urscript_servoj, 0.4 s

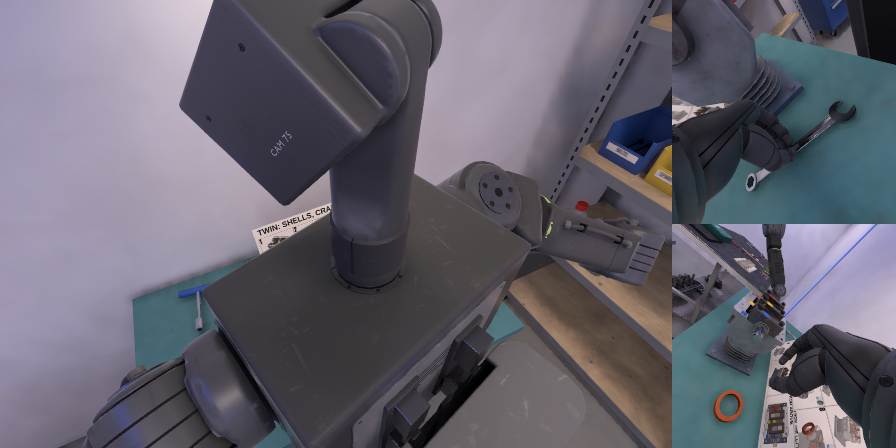R joints -56 45 30 112 110 -61 -93, 228 -353 241, 11 23 -97, 42 87 25, 11, tips 12 23 105, 13 56 105, 6 37 62, -8 34 55, -18 33 50. L joints 25 25 -75 65 87 -45 -92, 321 66 14, 0 0 -100, 32 95 0, 5, tips 12 -29 103, 17 -46 103, 4 -49 104, -10 -48 103, -24 -47 92. Torso joints 936. Base. Camera -97 145 976, 56 -42 -72, -64 -77 -4
servoj([-0.9817, 0.7886, 0.5322, 1.9489, 1.9234, -1.0706, -1.6264]) # right
rq_move(222) # right
set_thumb([0.012, 0.023, 0.105]) # right
set_index([0.013, 0.056, 0.105]) # right
set_middle([0.006, 0.037, 0.062]) # right
set_ring([-0.008, 0.034, 0.055]) # right
set_little([-0.018, 0.033, 0.050]) # right
servoj([0.4426, 0.4300, -1.3039, 1.1292, 1.5143, -0.7810, -1.6008]) # left
rq_move(238) # left
set_thumb([0.012, -0.029, 0.103]) # left
set_index([0.017, -0.046, 0.103]) # left
set_middle([0.004, -0.049, 0.104]) # left
set_ring([-0.010, -0.048, 0.103]) # left
set_little([-0.024, -0.047, 0.092]) # left
set_torso([0.936])
set_base([0.000, 0.000, 0.0000])

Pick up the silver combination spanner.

servoj([-0.9825, 0.7889, 0.5331, 1.9501, 1.9234, -1.0706, -1.6253]) # right
servoj([0.4405, 0.4257, -1.3019, 1.1163, 1.5188, -0.7803, -1.6134]) # left
rq_move(166) # left
set_thumb([0.012, -0.013, 0.105]) # left
set_index([0.018, -0.051, 0.105]) # left
set_middle([0.004, -0.051, 0.105]) # left
set_ring([-0.011, -0.057, 0.103]) # left
set_little([-0.024, -0.059, 0.093]) # left
